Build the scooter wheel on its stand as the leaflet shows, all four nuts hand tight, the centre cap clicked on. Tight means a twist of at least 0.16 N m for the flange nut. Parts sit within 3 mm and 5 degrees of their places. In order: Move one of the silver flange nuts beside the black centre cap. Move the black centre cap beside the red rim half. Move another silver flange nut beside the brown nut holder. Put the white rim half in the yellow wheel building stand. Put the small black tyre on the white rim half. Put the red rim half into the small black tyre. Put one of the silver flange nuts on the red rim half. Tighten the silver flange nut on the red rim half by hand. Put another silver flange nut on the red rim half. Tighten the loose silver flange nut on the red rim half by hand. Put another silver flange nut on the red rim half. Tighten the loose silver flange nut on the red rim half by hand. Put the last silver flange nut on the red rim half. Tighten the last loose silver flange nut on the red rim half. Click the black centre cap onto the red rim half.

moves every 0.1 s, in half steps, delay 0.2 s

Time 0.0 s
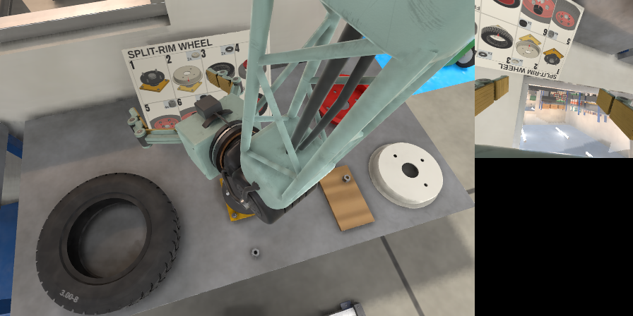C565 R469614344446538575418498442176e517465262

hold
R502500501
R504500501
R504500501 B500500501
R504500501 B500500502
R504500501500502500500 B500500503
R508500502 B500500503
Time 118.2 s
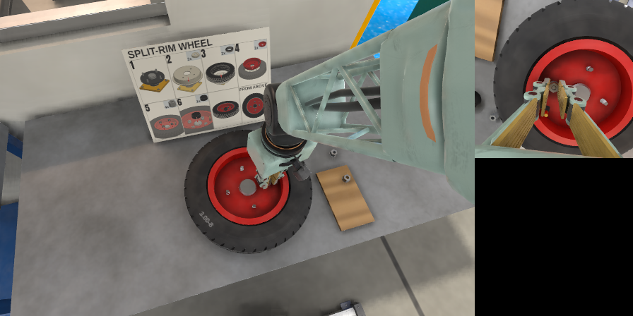C565 R526670314500600500407500463018e535495239

R499500502500488500500
R502500501500458500500
R500500500500432500500
R500500500500420500500
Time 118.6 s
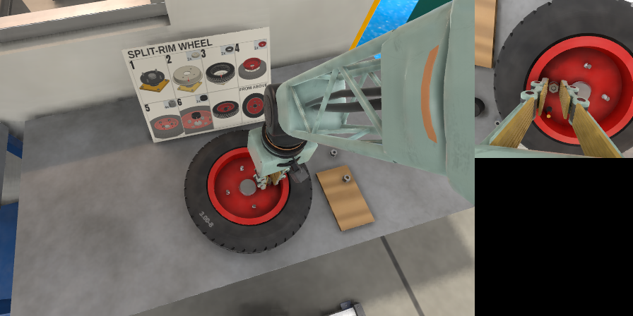C565 R526670314500600500406500465027e535495239

R500502500500418500500
R500500500498420499500
R500500500498420499500
R500500500500418500500
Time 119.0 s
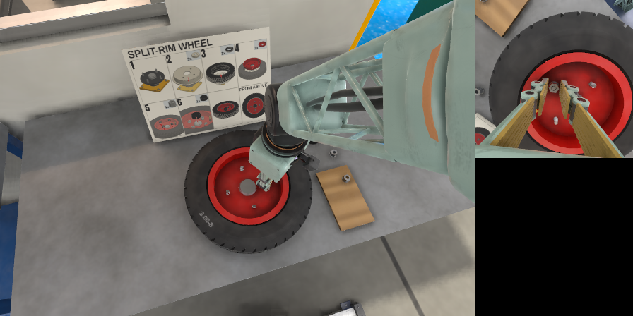C565 R526670314500600500440500420027e535495239

R500500500500420500500
R500500500500420500500
R499500502500420500500
R500500500500420500500
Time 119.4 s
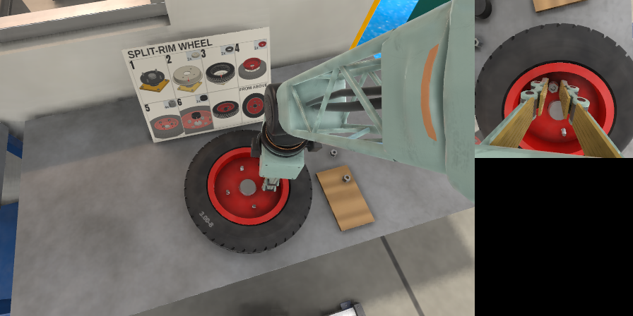C565 R526670314500600500498500400027e535495239

R500500500500420500500
R500500500500420500500
R500500500500420500500
R500500500500420500500
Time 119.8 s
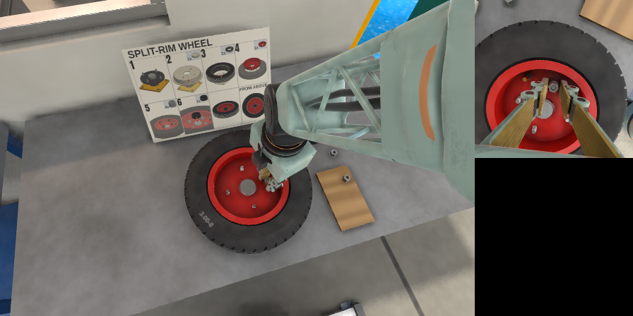C565 R526670314500600500556500417027e535495239

R500500500500420500500
R500500500500420500500
R500500500500420500500
R500500500500422500500
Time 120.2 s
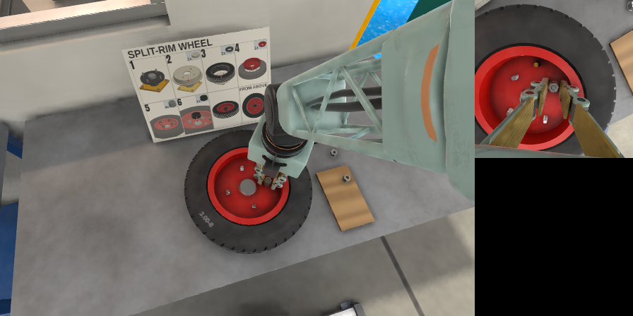C565 R526670314500600500594500465027e535495239

R500500500500420500500
R500500500498420499500
R500500500500420500500
R500500500500420500500
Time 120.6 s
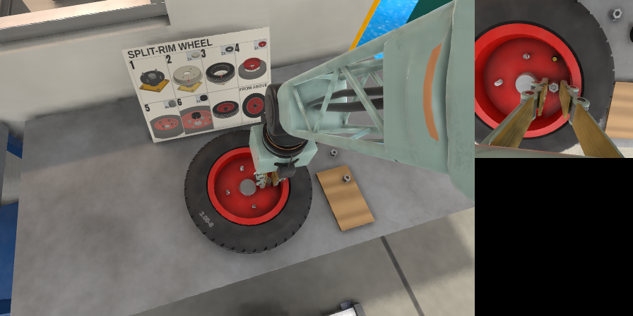C565 R526670314500600500597500526027e535495239

R500500500500420500500
R500500500500420500500
R500500500500420500500
R500500500500422500500
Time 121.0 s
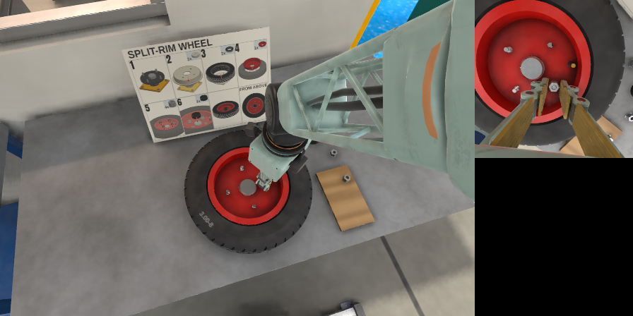C565 R526670314500600500563500577027e535495239

R500500500500420500500
R500498500500420500500
R500500500500420500500
R500502500500420500500
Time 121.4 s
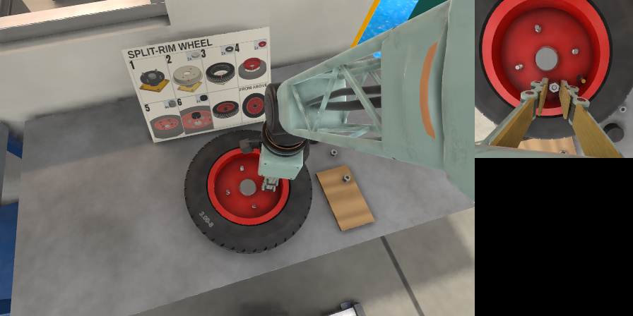C565 R526670314500600500507500600027e535495239

R500500500500420500500
R500500500500420500500
R500500500500436500500
R500500500500468500500
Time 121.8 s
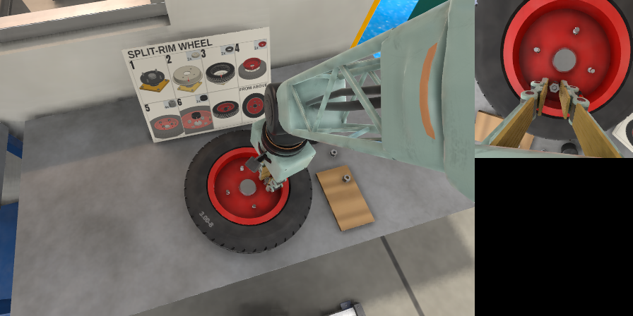C565 R526670314500600500448500585027e535495239

hold
hold
R500500500500502500483
hold
